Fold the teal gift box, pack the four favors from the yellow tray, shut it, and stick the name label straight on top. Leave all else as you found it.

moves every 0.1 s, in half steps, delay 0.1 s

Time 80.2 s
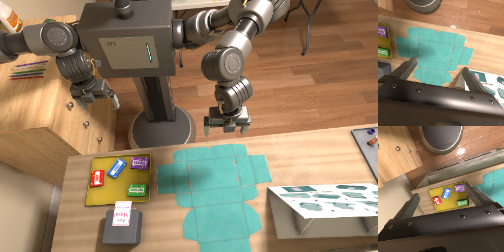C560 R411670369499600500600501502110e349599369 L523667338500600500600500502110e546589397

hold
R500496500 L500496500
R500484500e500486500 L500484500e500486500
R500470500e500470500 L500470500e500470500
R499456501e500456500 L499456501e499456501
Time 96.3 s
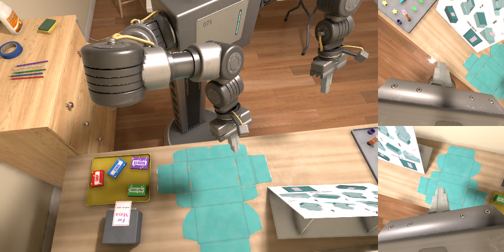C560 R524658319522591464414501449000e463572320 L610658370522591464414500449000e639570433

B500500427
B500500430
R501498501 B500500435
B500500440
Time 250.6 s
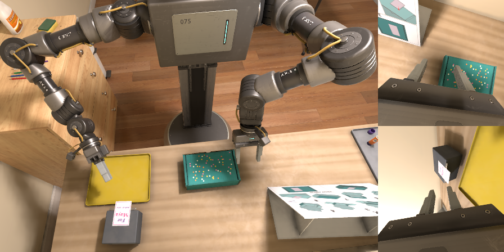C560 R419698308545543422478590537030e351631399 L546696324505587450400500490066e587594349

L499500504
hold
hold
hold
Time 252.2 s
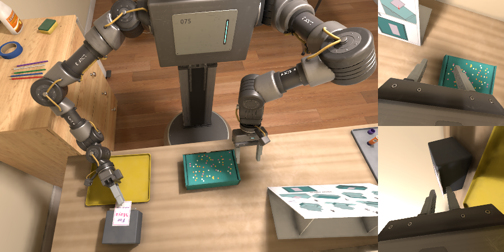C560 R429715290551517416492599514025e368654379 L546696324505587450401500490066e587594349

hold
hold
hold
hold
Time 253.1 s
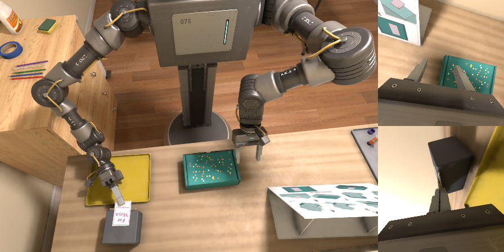C560 R429714289551516415493599515001e368655378 L546696324505587450401500490066e587594349

hold
hold
hold
R500500511
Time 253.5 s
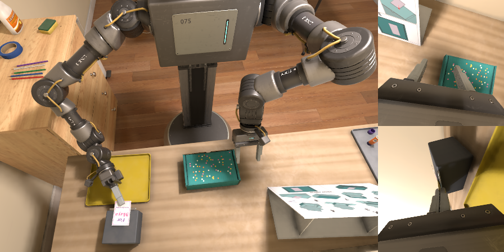C560 R429714289551516415492599514000e368655378 L546696324505587450401500490066e587594349

R499496521
R497494528
R499490530
R500484531
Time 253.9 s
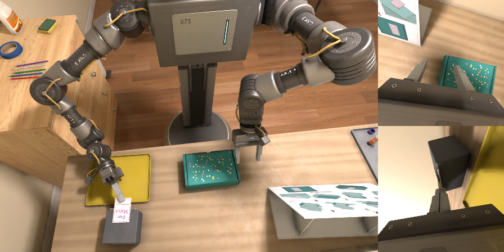C560 R429714293551517416491599515000e366654380 L546696324505587450401500490066e587595349

R500478534
R499470538
R499464544
R499464541
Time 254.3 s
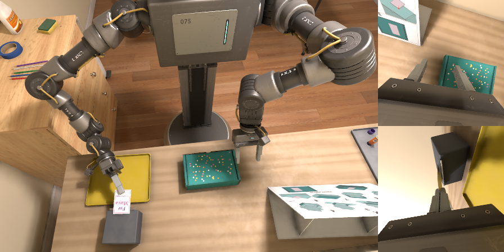C560 R429710300551517415491599515000e362651385 L546696324505587450401500490066e587594349

R500470534
R500482520
R500492508
hold
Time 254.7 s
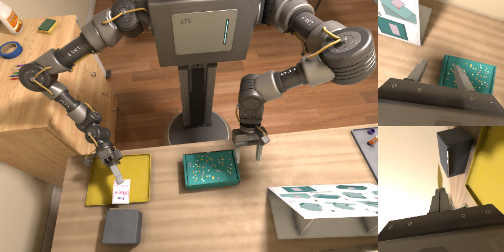C560 R429704307551517415491599515000e358647390 L546696324505587450401500490066e587594349

hold
hold
R523478511500498500500
R550456521501498499500e497484494 L497500500
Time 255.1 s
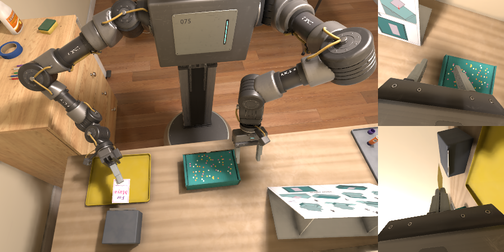C560 R429704307551517416491599515000e358646390 L546696324505587450401500490066e587594349

R581434534503498497500e500484489 L476498499
R607426546501496496500 L449498495
R624444557503496494500 L414500491e408500491
R631470561503496494500 L387504490e387506493
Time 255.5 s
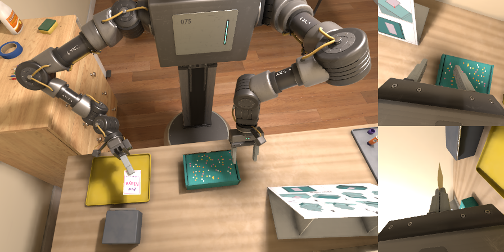C560 R444692314552517417493599516000e358645388 L541696324505587450400500490066e582594348

R638494562504494493500 L374504489e381512498
R636512561 L382504489e393516504
R631538558504496496500 L412504492
R624560554504496496500 L438502495
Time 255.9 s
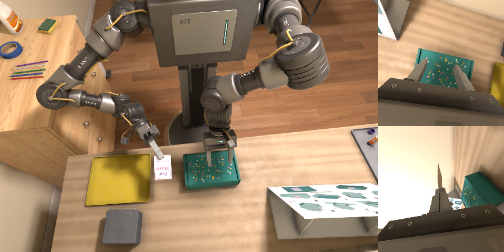C560 R471689326556517419496598518000e372662378 L518697322505587451401500490066e559596348

R606566537e603604497 L469502498
R586558520500500497500e590574496
R575546506
R568538499
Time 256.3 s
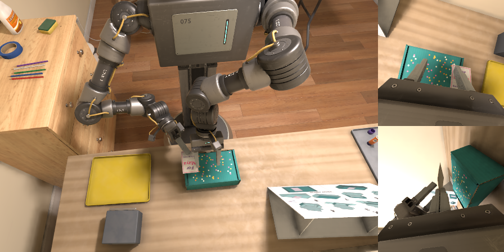C560 R494701334558517420498598520000e394684376 L509697321505587450401500490066e551598349

R558530498
R545524500
R530514498
R516506498
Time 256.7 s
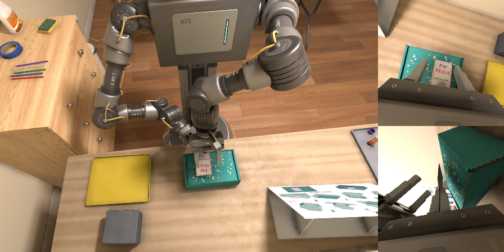C560 R506708333558517420499598520000e406691375 L509697321505587450401500490066e552598349

R506502500
hold
hold
hold
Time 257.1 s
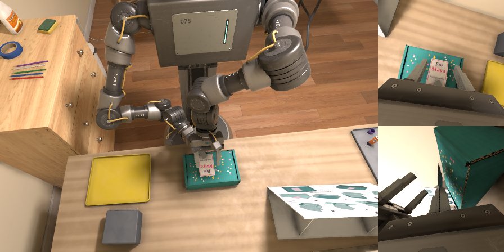C560 R508709333558517420498598520000e408692375 L509697321505587450401500490066e552598349

R500508494 L500504500499502501476
R500518492 L500510497497502500460
R501522493 L501514496499502499460
R501520499e504500496 L499514496500500500460
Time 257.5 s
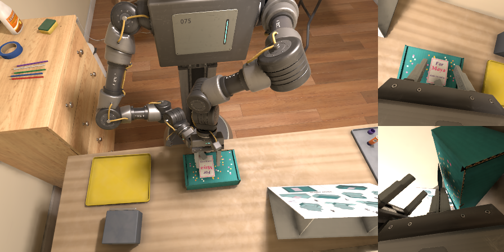C560 R508711332557517420498598520000e408692375 L509699321504586449400500491066e552599348

R500518500 L499514496
R500514500 L500520497500502500500e507528493
R500510500 L501532496500502500460e510544490
L501544493500500500462e507552490
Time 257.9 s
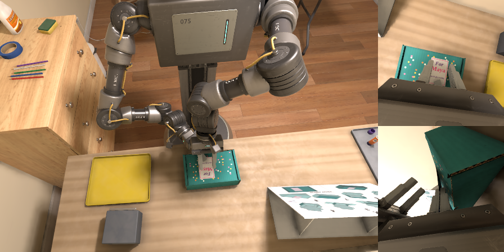C560 R508715332558517420498598520000e409692375 L509703320504586449400500492031e552603348

L500548492
L500544492
L499536496e504542496
L500530500e513546496
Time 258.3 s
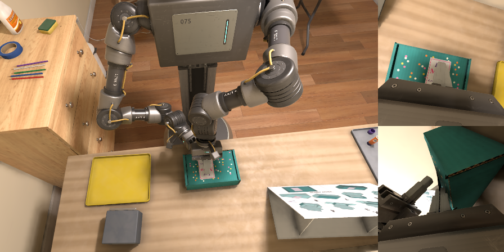C560 R508715332558517420498598520000e409692375 L509712318504586450400500491000e552612346

L503526500e511540494
R500500500500500500514 L503522500e504524499
R501500501500500500508 L501514499
hold
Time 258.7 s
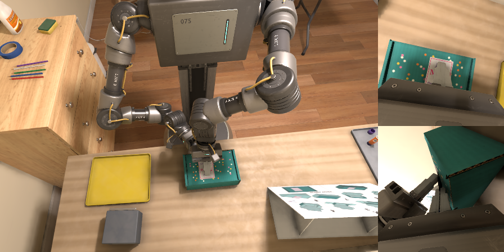C560 R508715332557517420498598520000e409692375 L509716318504586449400500491000e554619345

L500510500
hold
hold
hold
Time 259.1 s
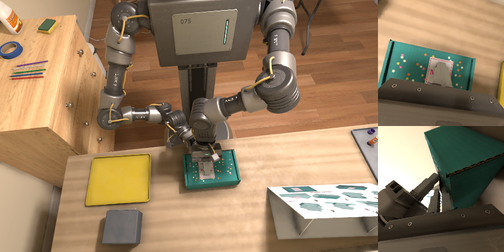C560 R508715332557517420498598519006e409693375 L509716318504586449400500491000e554620345

hold
R492500511
R485498521
R479496527
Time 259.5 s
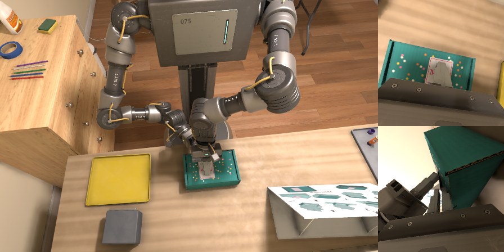C560 R507715334558517420498598520006e408693376 L509716318504586449400500491000e554620345

R476492527501500499503
R478494534501500499503
R482494538500500500493e481518548 L500508500503500500522
R492502540 L500498497
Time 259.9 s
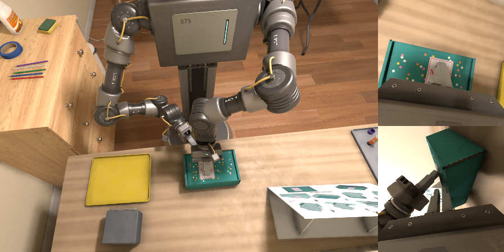C560 R503713341558517420499598520009e404694380 L509716318504586449400500491000e554620345

R500510534 L499488496
R513524518 L499486496
R521534504 L501492499
R524536498 L501504496
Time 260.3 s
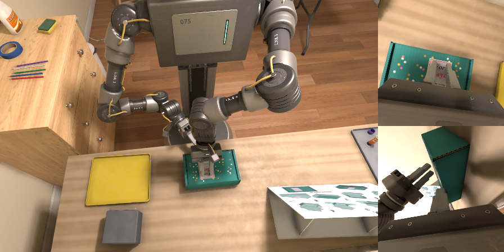C560 R504717346558517420499598520000e404698388 L509714317504586450400500491022e554618345

R520532497 L501512490
R511518491 L501516490
R503506486 L501516493
R500500489 L500512506
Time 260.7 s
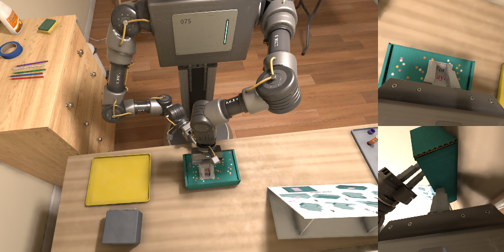C560 R507722345558517420499598520000e408700388 L509716316504586450400500491022e555619345

L499514518
R500502494 L498514531
L498516540
L496516541
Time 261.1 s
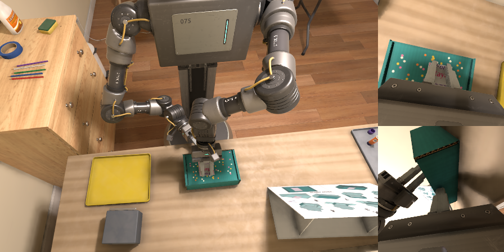C560 R507722344558517420499598520000e408700388 L509716319504585448400500491022e554620345

L496516544
L496516544
L495516545
L493518547
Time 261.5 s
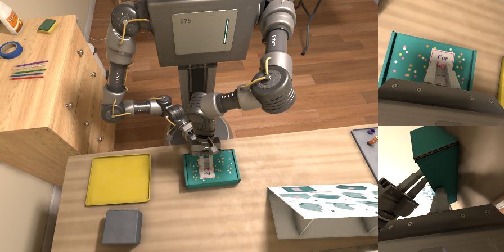C560 R507722345558517420499598520000e407700388 L509716325504585447400500491022e552620346

L493518547
L495516542
L495514540
L496498533e486488503
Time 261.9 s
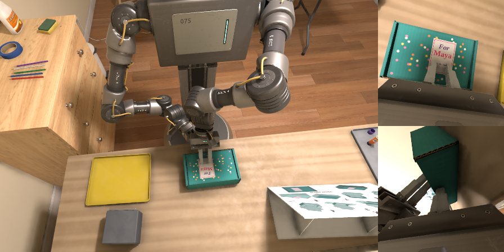C560 R507722345558517420499598520000e407700388 L508717331505585447400500491022e548621347

L497482523e489468503
L501478504e496466501
hold
R500498500
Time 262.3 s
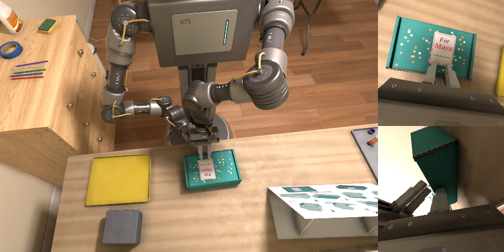C560 R507722344558517420499598520000e408700387 L508714335504586449400500491022e546617347

hold
hold
hold
R479492510 L500476494500500500503
R458482517501500501514e462486507 L501450487500500500509e506448503
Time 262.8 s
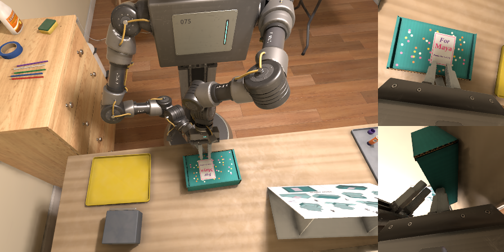C560 R507722344558517420499598520000e408700387 L508714335504586450400500491022e546616347

R437462513508498500510e435462495 L510422479e521422504
R429444501513494498522e413436477 L522414477500500500504e537410505
R428434482518490498500 L559432482503500500500e568424502
R432434470523490500520 L592458492506500500504e598450498
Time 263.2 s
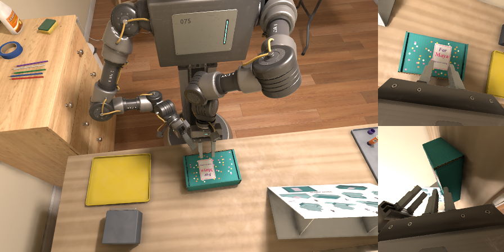C560 R495714346559521422498597525011e395692386 L510700331504586450400500491035e550602348

R432436461523492500500 L612474497506500500500e615468497
R429438458523494500508 L613478502504500501505e620472503
R423442456521496501500 L612480503504500501500
R420446453520498503508 L609482503506500500504
